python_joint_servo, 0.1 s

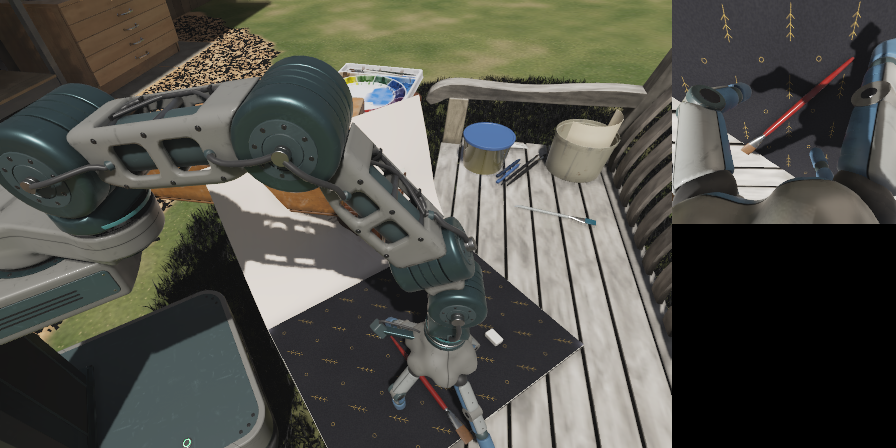R joints 41 -4 74 76 0 31 -39, 534 -375 47, 0 0 -100, 100 3 0, 120, tips 0 -68 158, 124 0 138, 0 71 158, -124 0 138. Torso joints 405. Camera 290 -564 705, 30 66 -69, 88 -47 -6
arm.servo_j([0.714, -0.062, 1.283, 1.325, 0.001, 0.532, -0.680])
arm.gripper.move(0.120)
arm.move_thumb(0.000, -0.068, 0.158)
arm.move_index(0.124, 0.000, 0.138)
arm.move_middle(0.000, 0.071, 0.158)
arm.move_ring(-0.124, 0.000, 0.138)
torso.move(0.405)

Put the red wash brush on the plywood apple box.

arm.servo_j([0.710, -0.064, 1.277, 1.341, 0.001, 0.524, -0.674])
arm.gripper.move(0.101)
arm.move_thumb(0.000, -0.057, 0.158)
arm.move_middle(0.000, 0.061, 0.158)
